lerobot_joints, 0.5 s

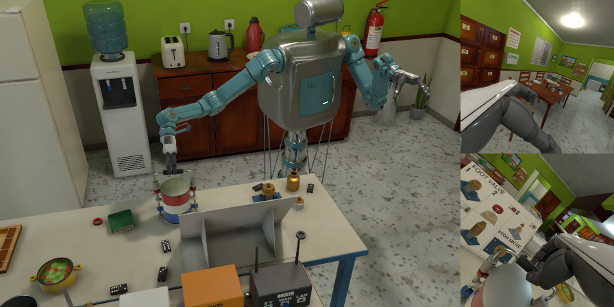R joints -25 45 74 69 78 -62 -46, 208 -781 240, 28 -11 -95, 87 -39 30, 14, tips 15 32 124, 21 61 126, 4 62 125. L joints 32 16 -18 139 1 -93 87, 503 158 458, 66 -57 -50, -71 -69 -14, 96, tips 15 12 123, 21 -106 124, 4 -106 125. Torso joints 410. Base. Camera 1379 -1145 1097, -74 39 -54, 48 88 -2
{"right_j1.pos": -24.6, "right_j2.pos": 45.2, "right_j3.pos": 73.9, "right_j4.pos": 69.0, "right_j5.pos": 77.6, "right_j6.pos": -62.3, "right_j7.pos": -46.4, "right_grip.pos": 15, "right_thumb_x.pos": 15.4, "right_thumb_y.pos": 32.2, "right_thumb_z.pos": 124.3, "right_index_x.pos": 21.5, "right_index_y.pos": 60.7, "right_index_z.pos": 125.6, "right_middle_x.pos": 4.0, "right_middle_y.pos": 61.9, "right_middle_z.pos": 124.5, "left_j1.pos": 32.2, "left_j2.pos": 15.6, "left_j3.pos": -17.5, "left_j4.pos": 138.7, "left_j5.pos": 0.7, "left_j6.pos": -92.6, "left_j7.pos": 86.8, "left_grip.pos": 100, "left_thumb_x.pos": 15.1, "left_thumb_y.pos": 11.9, "left_thumb_z.pos": 123.1, "left_index_x.pos": 21.2, "left_index_y.pos": -105.6, "left_index_z.pos": 124.3, "left_middle_x.pos": 4.1, "left_middle_y.pos": -106.2, "left_middle_z.pos": 125.3, "t1.pos": 409.7, "forward.pos": 0.0, "left.pos": 0.0, "turn_left.pos": 0.0}

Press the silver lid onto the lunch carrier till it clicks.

{"right_j1.pos": -23.3, "right_j2.pos": 45.1, "right_j3.pos": 72.8, "right_j4.pos": 66.6, "right_j5.pos": 78.3, "right_j6.pos": -61.5, "right_j7.pos": -49.3, "right_grip.pos": 1, "right_thumb_x.pos": 18.5, "right_thumb_y.pos": 61.9, "right_thumb_z.pos": 111.4, "right_index_x.pos": 20.0, "right_index_y.pos": 38.6, "right_index_z.pos": 116.5, "right_middle_x.pos": 4.9, "right_middle_y.pos": 52.9, "right_middle_z.pos": 121.5, "left_j1.pos": 32.5, "left_j2.pos": 15.4, "left_j3.pos": -17.8, "left_j4.pos": 138.4, "left_j5.pos": 0.5, "left_j6.pos": -92.7, "left_j7.pos": 86.8, "left_grip.pos": 100, "left_thumb_x.pos": 15.1, "left_thumb_y.pos": 11.9, "left_thumb_z.pos": 123.1, "left_index_x.pos": 21.2, "left_index_y.pos": -105.6, "left_index_z.pos": 124.3, "left_middle_x.pos": 4.1, "left_middle_y.pos": -106.1, "left_middle_z.pos": 125.3, "t1.pos": 409.6, "forward.pos": 0.0, "left.pos": 0.0, "turn_left.pos": 0.0}
